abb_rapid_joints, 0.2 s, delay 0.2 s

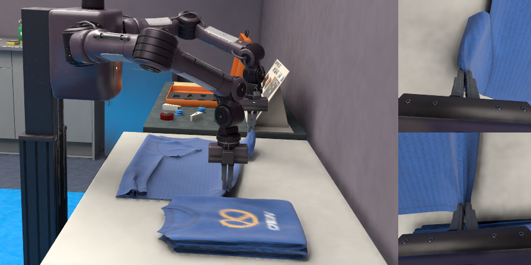R joints 97 45 -119 95 -65 2 -130, 497 -244 851, 2 0 -100, 100 -1 2, 4. L joints 99 32 -119 68 -70 15 37, 598 259 896, 2 0 -100, -100 1 -2, 3. Torso joints 730. Base. Camera 434 -1697 1387, -2 97 -26, 100 3 4
T_ROB_R: MoveAbsJ [97.5,44.9,-118.6,95.4,-65.3,1.9,-129.6], vmax, fine, tool0;
T_ROB_R: g_MoveTo 3.6;
T_ROB_L: MoveAbsJ [99.4,32.0,-118.5,68.4,-69.6,15.0,37.1], vmax, fine, tool0;
T_ROB_L: g_MoveTo 3.2;
Set_torso [729.7];
Set_base [0.0,0.0,0.0];

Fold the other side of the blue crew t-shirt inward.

T_ROB_R: MoveAbsJ [100.2,47.8,-119.1,100.7,-65.5,0.0,-127.6], vmax, fine, tool0;
T_ROB_R: g_MoveTo 0.0;
T_ROB_L: MoveAbsJ [104.8,40.3,-115.8,83.0,-72.9,10.7,42.1], vmax, fine, tool0;
T_ROB_L: g_MoveTo 0.0;
Set_torso [728.8];
